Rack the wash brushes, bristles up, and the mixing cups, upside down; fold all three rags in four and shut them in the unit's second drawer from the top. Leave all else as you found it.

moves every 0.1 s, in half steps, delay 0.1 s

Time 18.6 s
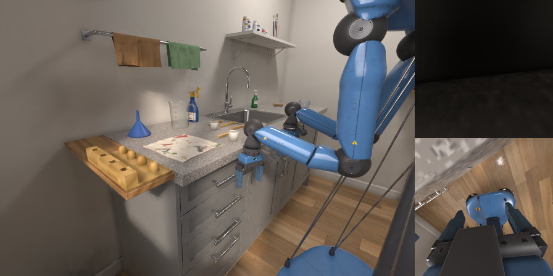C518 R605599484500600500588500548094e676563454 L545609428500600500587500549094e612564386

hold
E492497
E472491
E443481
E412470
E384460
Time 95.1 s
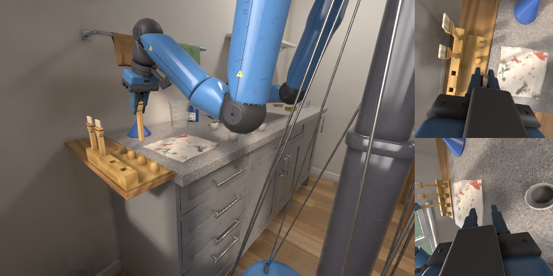C518 R504551493442573463532562572035e583516450 L443531404469591528567500574018e520520352

R505506531517470495500 L487498477
R505506531517470495500 L487498477
R506506533517470495500 L487500477
R508504534517470495500 L488502476
R506504533517470495500 L489502477
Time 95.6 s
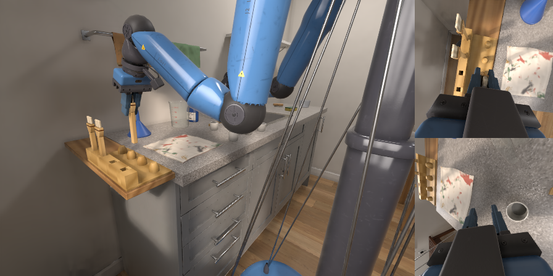C518 R505553501457581461510548587035e576511460 L440531398469591528567500574018e519520351

R506504533517470495500 L489502480
R506504533516470496500 L488502478
R506504533517470498500 L488500478
R506504533518470496500 L488500481
R506502533517470495500 L489502483
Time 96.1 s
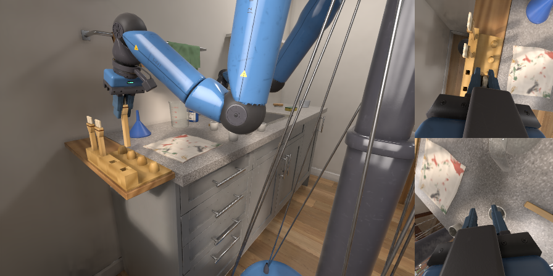C518 R507554510469588463487535593035e571506466 L437532392469591528567500574018e519520350

R508502534517470495500 L489504483
R506504536517470495500 L491504484
R506506536517468495500 L491502484
R506506536518468496500 L492504486
R506504536518470496500 L493506487
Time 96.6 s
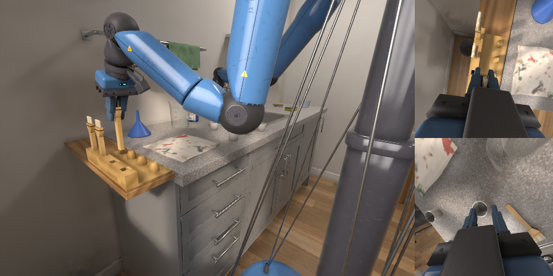C518 R508555519483594471461521590035e566501472 L434533388469591528567500574018e518520350

R506504536517470495500 L492506488
R506502536517470495500 L492506488
R506502536518470496500 L492506488
R505502537518470496500 L493508490
R505504537517470495500 L495508491
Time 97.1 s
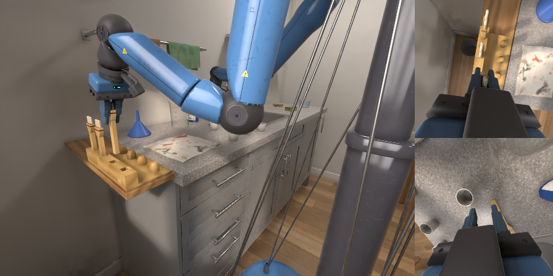C518 R510557530494598484436508577035e562497475 L431535384469591528567500574018e518520350

R503506535516472496500 L495508491
R503512533516474496500 L493510493
R503514527513478496500 L495508494
R504510518509484497500 L497504494
R501506510506490500500 L500502497
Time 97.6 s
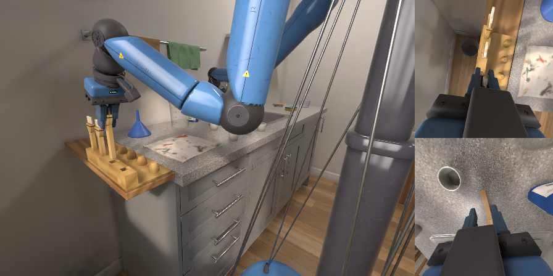C518 R511559539500600497419502558035e560494478 L430537382469591528567500574018e518520350

hold
L500500500
hold
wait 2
L500500500
L501502499
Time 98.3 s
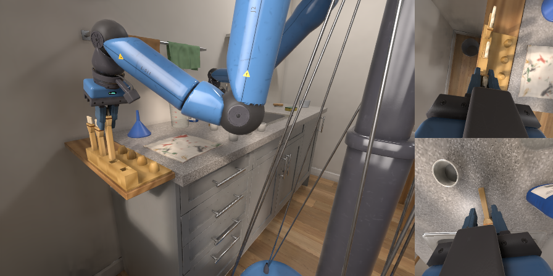C518 R511560540500600500416500555035e560494478 L429538382469591528567500574018e518520349

L501506499
L499508499
L499508499
L500506500
L500508500
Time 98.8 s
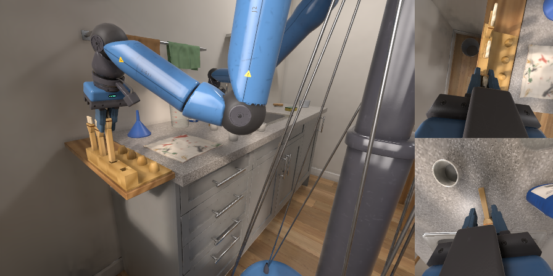C518 R511560540500600500416500555035e560494478 L429540382469591528567500574018e519520349

L500510500
L500510500
L500510500
L501510499
L501508499
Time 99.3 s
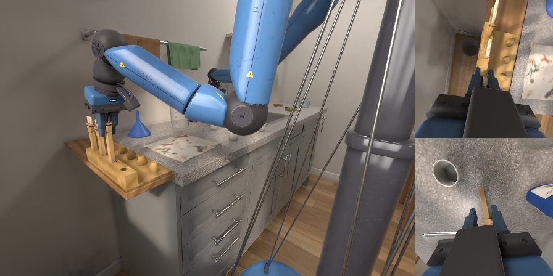C518 R511560540500600500416500555035e560494478 L429542382469591528567500574018e520520349

L501508499
L500508500
L499508499
L499510499
L500512500
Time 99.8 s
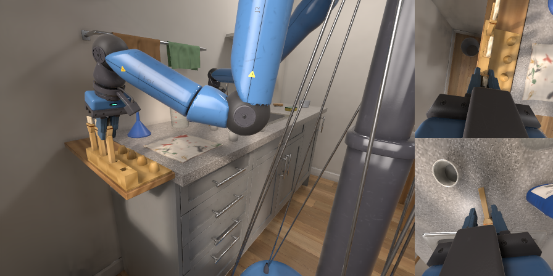C518 R511560540500600500416500555035e560494478 L429545382469591528567500574018e521520349

L500510500
L500508500
L500508500
L501510499
L501510499
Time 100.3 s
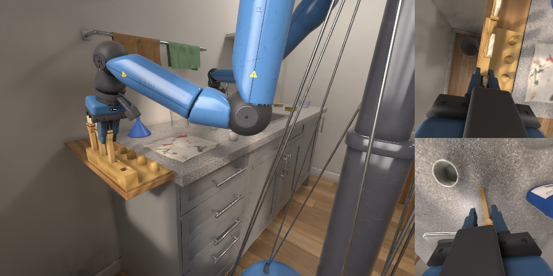C518 R511560540500600500416500555035e560494478 L429548382469591528567500574018e522520349

L501510499
L501508501
L500500500
hold
L500500500
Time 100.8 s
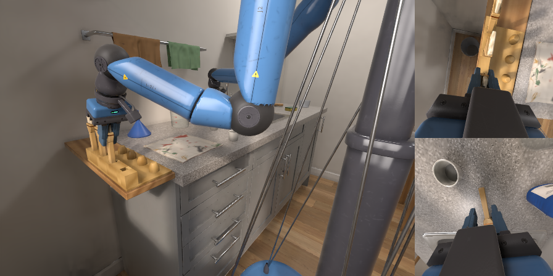C518 R511560540500600500416500555035e560494478 L429549382468591528567500574018e522520348

hold
hold
hold
L500500500500500500528
hold
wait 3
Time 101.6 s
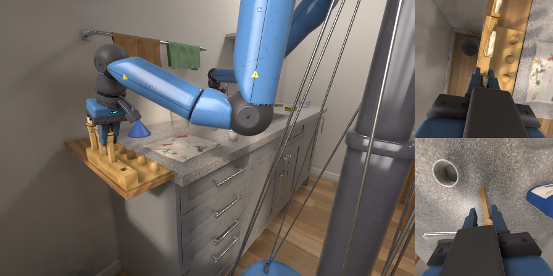C518 R511560540500600500416500555035e560494478 L429549382469591528567500574019e522520348

hold
hold
R500504500 L504494496
R501512501 L510486490
R503522503 L517474484
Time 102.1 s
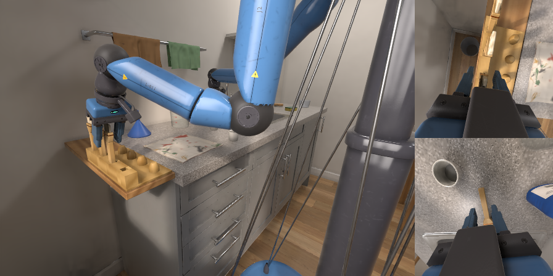C518 R511561540500600500416500555035e560494478 L430548381469591528567500574046e523520348

R503532503 L523464481
R503536503 L526458481
R503534503 L525456482
R501530501 L522454485
R501528501 L517452489
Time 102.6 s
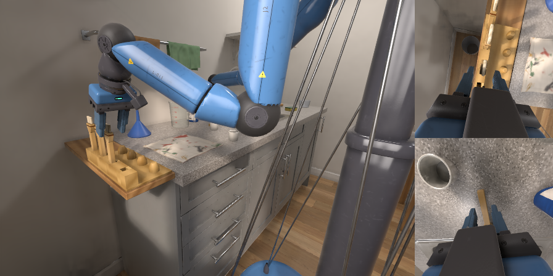C518 R511569541500600499416500555035e559492480 L436539377468591528567500574046e526520348

R501520501 L512458492
R500512500 L507470496
R500506500 L503482497
hold
L500498500
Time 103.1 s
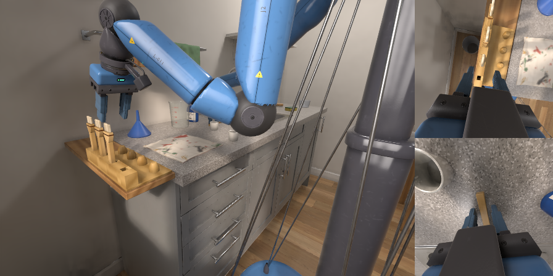C518 R511574541500600499416500555035e557489481 L439529375469591528567500574046e523520348

R501500499500498500465
hold
hold
hold
hold
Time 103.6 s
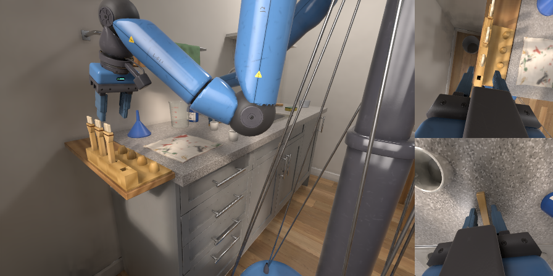C518 R511574541500600500416500554026e558489481 L439529375469591528567500574046e523520348

hold
hold
hold
R500482500500502500500 L503500503
R500462497 L505498506
R502446493497504500500 L508498512
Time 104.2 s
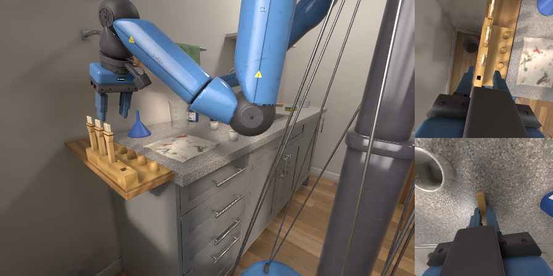C518 R511571541500600500416500555015e559492480 L439529375469591528567500574046e524520348

R502440487494508500500 L512498516
R498448480491516503500 L514496517
R497466473487522504500 L515496519
R495480469484526504500 L514498517
R495488466483528502500 L514498517
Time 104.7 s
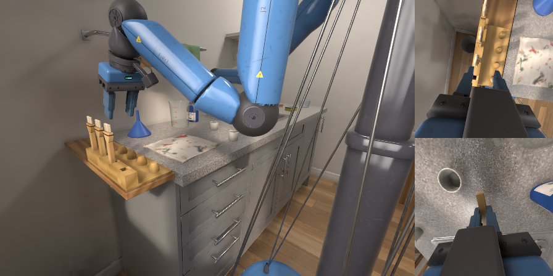C518 R511559536497600492425503566015e561495477 L442529380469591528567500574046e525520348

R495492463483530502500 L514498517
R495494463483530505500 L514498517
R495494463483530505500 L512498516
R495494463482532504500 L512498516
R493494463483532505500 L514498517
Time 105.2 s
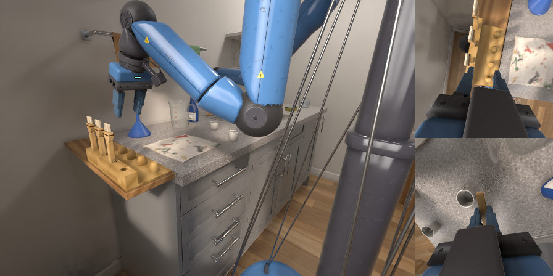C518 R510557527491597479444512582015e563498475 L445528384469591528567500574046e527520347

R493494463483530505500 L514498517
R493494463483530505500 L514498517
R493494463482530504500 L514500515
R493494463482530504500 L514500515
R494494464483530505500 L514498517
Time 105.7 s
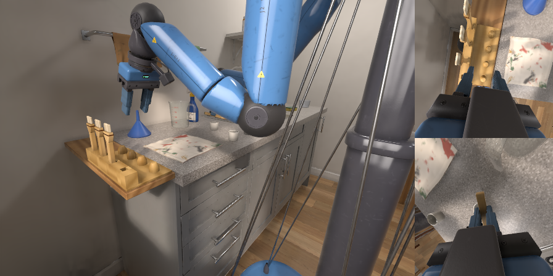C518 R507555516478592467472526592015e568504470 L449528389469591528567500574046e528520347

R494494464483530505500 L514496517
R495496466483530505500 L514496515
R494494464483530505500 L515498516
R492492466483532505500 L514498517
R492492466482532504500 L514498517
